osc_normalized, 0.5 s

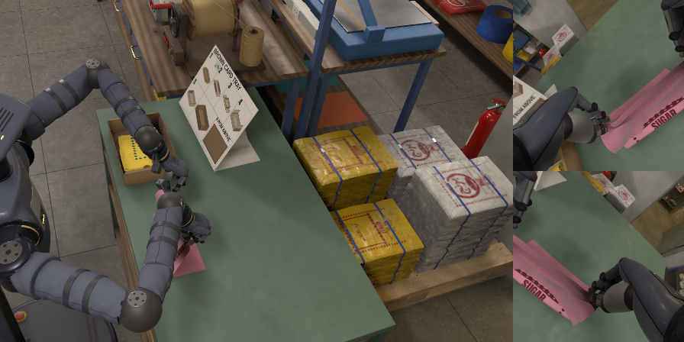R 514 -132 994, -19 1 -98, 97 15 -18, 0, tips 16 40 125, 25 51 126, 4 49 125, -10 43 56, -22 42 51. L 511 72 994, -19 -2 -98, -98 11 18, 0, tips 15 -38 125, 26 -48 125, 8 -50 126, -10 -43 56, -22 -42 51. Base. Camera 245 -1033 2270, 31 62 -72, 93 -34 11

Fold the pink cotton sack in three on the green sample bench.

[-0.295, -0.002, 0.684, 0.004, 0.002, -0.005, 0.99, 0.000, 0.000, 0.000, 0.000, 0.000, 0.000, 0.000, 0.000, 0.000, 0.000, 0.000, 0.000, 0.000, 0.000, 0.000, -0.291, -0.005, 0.680, -0.010, 0.004, -0.007, 1.00, 0.000, 0.000, 0.000, 0.000, 0.000, 0.000, 0.000, 0.000, 0.000, 0.000, 0.000, 0.000, 0.000, 0.000, 0.000, 0.000, 0.000, 0.000]
